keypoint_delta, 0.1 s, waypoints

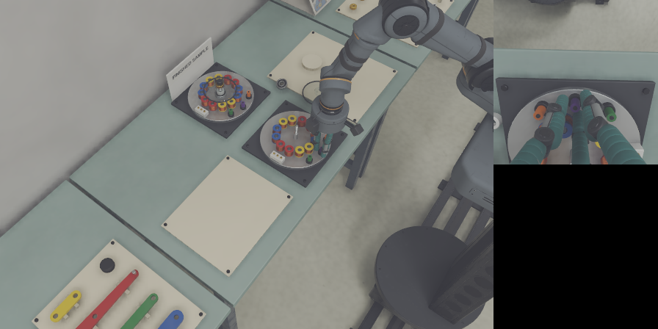R 207 1137 795, 1 100 0, 11 0 -99, 20. Base. Camera 2035, -2 84 55, 100 2 0

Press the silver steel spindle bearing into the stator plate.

R500499501499501500499501500 B500501500
